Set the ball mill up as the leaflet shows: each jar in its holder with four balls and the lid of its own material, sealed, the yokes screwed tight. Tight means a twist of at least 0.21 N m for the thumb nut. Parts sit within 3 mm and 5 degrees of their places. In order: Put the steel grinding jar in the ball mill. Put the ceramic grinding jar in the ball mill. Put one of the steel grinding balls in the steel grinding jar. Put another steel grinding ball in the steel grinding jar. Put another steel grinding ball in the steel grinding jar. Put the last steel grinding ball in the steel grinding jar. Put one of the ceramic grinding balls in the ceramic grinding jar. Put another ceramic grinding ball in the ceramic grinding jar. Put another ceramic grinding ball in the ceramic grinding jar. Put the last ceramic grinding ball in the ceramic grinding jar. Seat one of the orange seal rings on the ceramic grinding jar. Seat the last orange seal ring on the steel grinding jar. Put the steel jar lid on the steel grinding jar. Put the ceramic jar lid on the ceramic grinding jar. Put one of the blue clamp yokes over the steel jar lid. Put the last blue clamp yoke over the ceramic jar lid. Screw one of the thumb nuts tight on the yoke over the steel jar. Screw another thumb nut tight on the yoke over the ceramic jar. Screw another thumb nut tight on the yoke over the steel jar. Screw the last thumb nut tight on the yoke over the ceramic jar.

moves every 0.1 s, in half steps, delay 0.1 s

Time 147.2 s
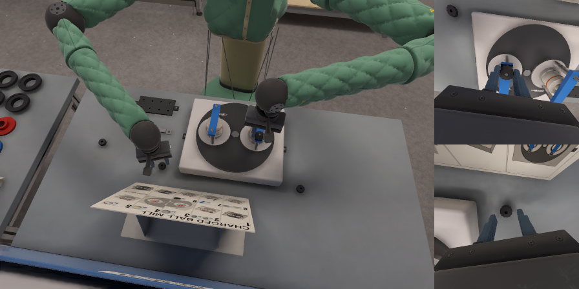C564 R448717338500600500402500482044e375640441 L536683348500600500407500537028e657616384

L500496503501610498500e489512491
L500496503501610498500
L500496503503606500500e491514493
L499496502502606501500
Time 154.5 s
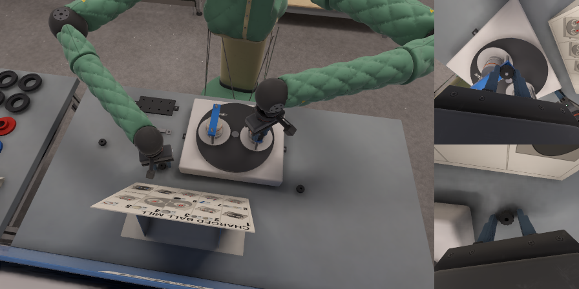C564 R448726339500600500402500482044e375644440 L536683348501600500409501458029e657616384

L499496502500604500500e489512491
L499496502500604500500
L499496502500608500500e489512491
L499496502500606500500
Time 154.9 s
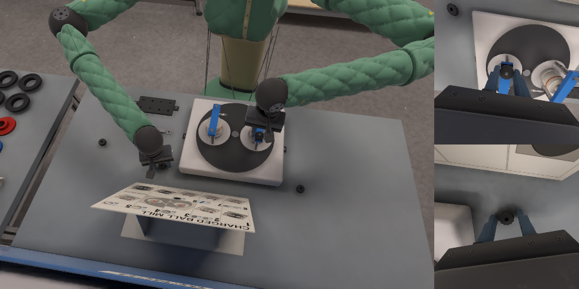C564 R448725339500600500402500482044e375644440 L536683348500600500407501536029e657617384

L499496502501606498500e489512491
L499496502501604498500
L499496502501606498500e489510491
L499496502502606501500
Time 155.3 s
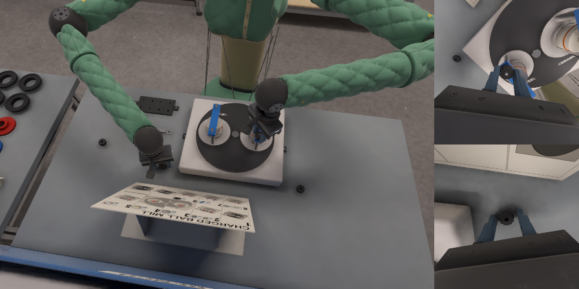C564 R448726339500600500402500482044e375644440 L536683348501600500461500592029e657619383

L499496502502606501500e491510493
L499496502500606500500
L499496502500606500500
L499496502501604498500e489510491
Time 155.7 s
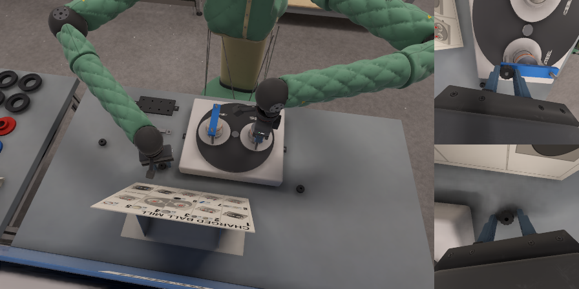C564 R448725339500600500402500482044e376644440 L536683348500600500538500592029e657621383

L499496502501604498500
L499496502501580498500
L499496502501546498500
L498496503500534500500e488500493
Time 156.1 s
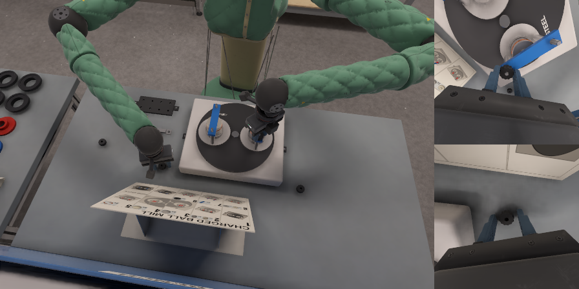C564 R448726339500600500402500482044e376644440 L536683348501600500586499551029e657622383

L498496503500530500500
L498496503500522500500
L498496503500514500500
L499496502500510500500
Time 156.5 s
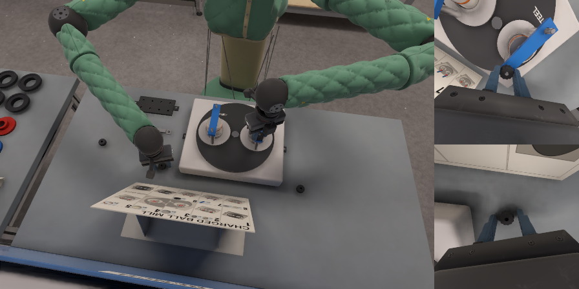C564 R448726339500600500402500482044e376644440 L536683348501600500594499534028e657622383

L499496502500508500500
L499496502500508500500
L498496503500508500500
L498496503500514500500
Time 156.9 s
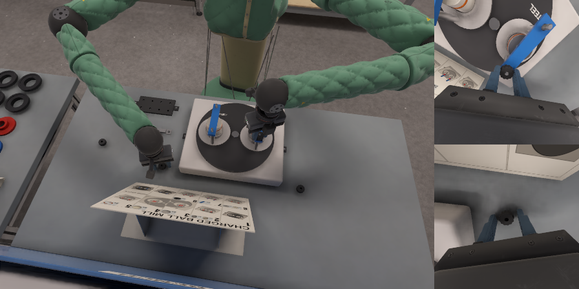C564 R448726339500600500402500482044e376644440 L536683348501600500596499526027e657622383

L498496503500522500500
L498496503500528500500
L498496503500498500500
hold
